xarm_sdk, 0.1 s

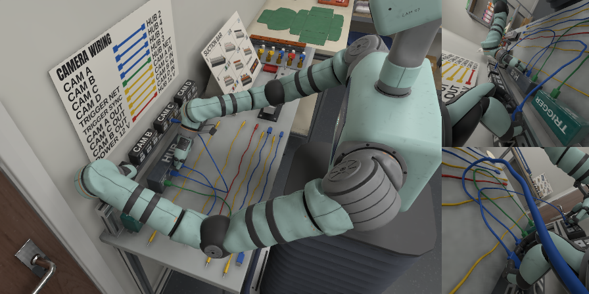R 528 22 33, 22 3 -98, -4 100 2, 6, tips 17 26 91, 15 51 92, 6 38 53. L 581 225 143, 28 -1 -96, 2 100 -1, 2, tips 15 -29 91, 15 -49 92, 6 -38 53. Base. Camera 160 606 829, 24 -65 -72, -94 -35 0
right.set_servo_cartesian([527.7, 22.4, 33.1, 178.5, 12.5, -178.1])
right.set_gripper_position(59)
right.move_thumb(16.6, 26.1, 91.1)
right.move_index(15.1, 50.9, 91.8)
right.move_middle(5.5, 37.8, 52.8)
left.set_servo_cartesian([581.0, 225.5, 142.6, -179.5, 16.1, 178.9])
left.set_gripper_position(25)
left.move_thumb(15.3, -28.5, 91.0)
left.move_index(15.3, -48.7, 91.8)
left.move_middle(5.6, -38.3, 52.6)
base.move(0.0, 0.0, 0.0)

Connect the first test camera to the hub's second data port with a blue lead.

right.set_servo_cartesian([527.5, 22.5, 32.3, 178.5, 12.4, -178.1])
right.set_gripper_position(0)
right.move_thumb(14.6, 39.1, 84.1)
right.move_index(17.1, 37.9, 83.8)
right.move_middle(5.5, 37.8, 52.7)
left.set_servo_cartesian([580.9, 224.9, 142.3, -179.5, 16.0, 178.8])
left.set_gripper_position(0)
left.move_thumb(14.3, -40.5, 84.0)
left.move_index(18.3, -35.7, 83.8)
left.move_middle(5.6, -38.4, 52.6)
base.move(-0.1, 0.0, 0.0)
